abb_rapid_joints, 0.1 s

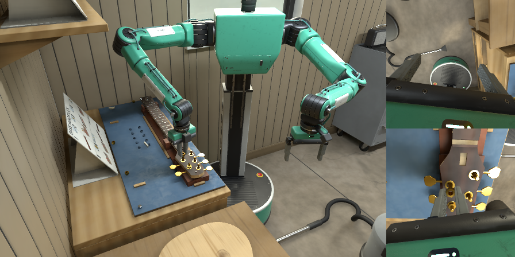R joints 100 49 -133 103 89 -55 -164, 545 -320 110, -1 0 -100, -59 81 1, 16. L joints 68 21 -66 73 66 -98 45, 702 130 197, 0 0 -100, 0 -100 0, 110. Torso joints 790. Base. Camera 1524 -257 833, -85 -1 -52, 0 100 -2
T_ROB_R: MoveAbsJ [100.4,49.3,-132.8,103.4,88.9,-54.7,-164.2], vmax, fine, tool0;
T_ROB_R: g_MoveTo 16.2;
T_ROB_L: MoveAbsJ [68.1,21.4,-66.1,72.6,65.7,-97.7,45.3], vmax, fine, tool0;
T_ROB_L: g_MoveTo 110.0;
Set_torso [790.1];
Set_base [0.0,0.0,0.0];

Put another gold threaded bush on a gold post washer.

T_ROB_R: MoveAbsJ [97.6,49.9,-130.4,102.8,87.1,-55.1,-164.4], vmax, fine, tool0;
T_ROB_R: g_MoveTo 0.3;
T_ROB_L: MoveAbsJ [68.1,21.4,-66.2,72.5,65.7,-97.6,45.2], vmax, fine, tool0;
